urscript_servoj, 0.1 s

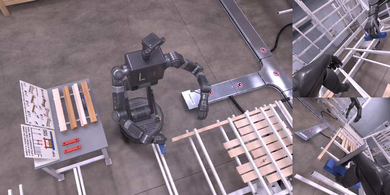R joints 45 13 -32 75 67 -83 -58, 516 -37 249, 7 9 -99, 3 100 10, 25, tips 15 27 124, 23 66 125, 7 67 125, -10 43 56, -22 42 51. L joints 1 48 12 123 63 -63 -7, 434 315 349, 31 -14 -94, -84 41 -34, 60, tips 15 -9 124, 21 -84 125, 4 -84 125, -12 -85 122, -27 -87 109. Torso joints 391. Base. Camera 1004 -416 2116, -42 19 -89, 32 95 5
servoj([0.7813, 0.2310, -0.5611, 1.3096, 1.1735, -1.4412, -1.0196]) # right
rq_move(188) # right
set_thumb([0.015, 0.027, 0.124]) # right
set_index([0.023, 0.066, 0.125]) # right
set_middle([0.007, 0.067, 0.125]) # right
set_ring([-0.010, 0.043, 0.056]) # right
set_little([-0.022, 0.042, 0.051]) # right
servoj([0.0092, 0.8417, 0.2052, 2.1435, 1.0916, -1.0988, -0.1170]) # left
rq_move(97) # left
set_thumb([0.015, -0.009, 0.124]) # left
set_index([0.021, -0.084, 0.125]) # left
set_middle([0.004, -0.084, 0.125]) # left
set_ring([-0.012, -0.085, 0.122]) # left
set_little([-0.027, -0.087, 0.109]) # left
set_torso([0.391])
set_base([0.000, 0.000, 0.0000])

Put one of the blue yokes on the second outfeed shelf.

servoj([0.7917, 0.2054, -0.5783, 1.3007, 1.1761, -1.4486, -1.0306]) # right
rq_move(227) # right
set_thumb([0.017, 0.056, 0.112]) # right
set_index([0.022, 0.051, 0.120]) # right
set_middle([0.005, 0.053, 0.119]) # right
set_ring([-0.011, 0.043, 0.056]) # right
servoj([0.0101, 0.8412, 0.2039, 2.1456, 1.0896, -1.0995, -0.1148]) # left
set_ring([-0.012, -0.084, 0.122]) # left
